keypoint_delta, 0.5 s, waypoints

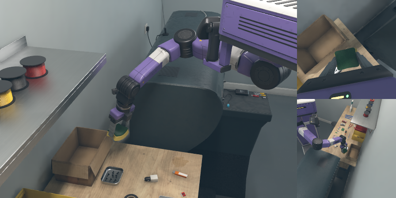R -136 834 1144, -22 96 18, 64 0 77, 70. Camera 1003, 0 50 86, 100 -1 0

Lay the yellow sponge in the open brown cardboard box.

R409501499511498470453498493
